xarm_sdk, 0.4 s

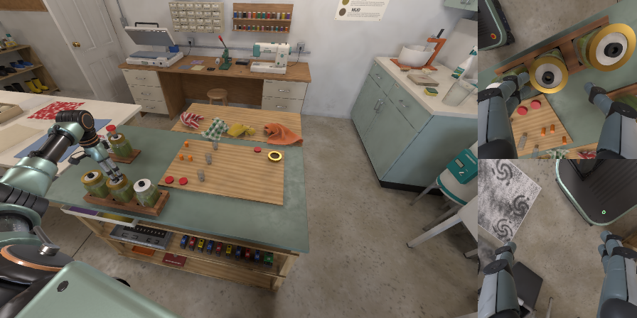R 51 -300 640, -18 -4 -98, 61 78 -14, 126, tips 0 -75 146, 12 74 147, -12 74 147. L 412 692 1034, 0 1 -100, 29 96 0, 85, tips 0 51 145, 12 -50 147, -12 -50 147. Base. Camera 127 32 1588, 67 26 -69, 37 -93 0
right.set_servo_cartesian([50.9, -299.8, 639.6, -171.6, -6.4, 141.0])
right.set_gripper_position(850)
right.move_thumb(0.0, -74.9, 145.6)
right.move_index(11.5, 73.7, 146.7)
right.move_middle(-11.5, 73.7, 146.7)
left.set_servo_cartesian([412.4, 692.5, 1033.7, 179.8, -0.2, 163.3])
left.set_gripper_position(571)
left.move_thumb(0.0, 51.5, 145.4)
left.move_index(11.5, -50.3, 146.7)
left.move_middle(-11.5, -50.4, 146.6)
base.move(0.0, 0.0, 0.0)

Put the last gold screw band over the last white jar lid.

right.set_servo_cartesian([50.7, -299.7, 639.7, -171.6, -6.4, 141.0])
right.move_index(11.5, 73.6, 146.8)
right.move_middle(-11.5, 73.6, 146.8)
left.set_servo_cartesian([411.9, 692.9, 1033.6, 179.8, -0.3, 163.3])
left.set_gripper_position(576)
left.move_thumb(0.0, 52.5, 145.4)
left.move_index(11.5, -50.1, 146.7)
left.move_middle(-11.5, -50.7, 146.6)
base.move(5.8, 2.1, -2.8)
